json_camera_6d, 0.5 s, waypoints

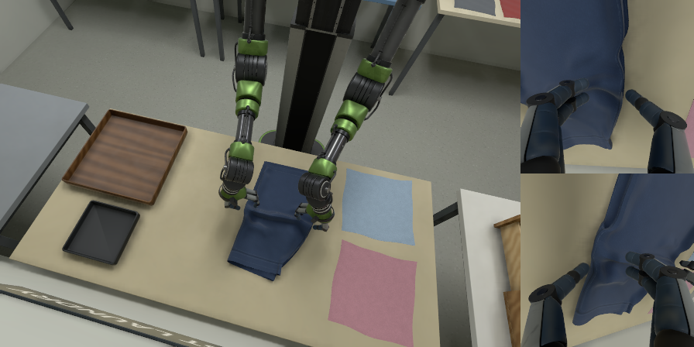R -53 117 1006, 34 47 82, 93 -30 -22, 51, tips 0 -35 145, 12 34 147, -12 34 146. L 176 174 991, -18 42 89, 78 61 -13, 52, tips 0 35 145, 12 -34 146, -12 -34 146. Base. Camera 1016, 3 -47 -88
{"right": {"position": [-0.053, 0.117, 1.006], "rotation": [-0.141, -0.832, 0.537, 0.930, -0.297, -0.217], "gripper": 0.051, "thumb": [0.000, -0.035, 0.145], "index": [0.012, 0.034, 0.147], "middle": [-0.012, 0.034, 0.146]}, "left": {"position": [0.176, 0.174, 0.991], "rotation": [0.596, -0.673, 0.437, 0.782, 0.610, -0.128], "gripper": 0.052, "thumb": [0.000, 0.035, 0.145], "index": [0.012, -0.034, 0.146], "middle": [-0.012, -0.034, 0.146]}, "base": [0.000, 0.000, 0.000]}

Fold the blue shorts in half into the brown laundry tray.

{"right": {"position": [-0.060, 0.117, 1.009], "rotation": [0.083, -0.880, 0.467, 0.936, -0.092, -0.340], "gripper": 0.052, "thumb": [0.000, -0.035, 0.145], "index": [0.012, 0.034, 0.147], "middle": [-0.012, 0.034, 0.146]}, "left": {"position": [0.181, 0.179, 0.994], "rotation": [0.411, -0.798, 0.441, 0.904, 0.418, -0.086], "gripper": 0.052, "thumb": [0.000, 0.035, 0.145], "index": [0.012, -0.034, 0.146], "middle": [-0.012, -0.034, 0.146]}, "base": [0.000, 0.000, 0.000]}
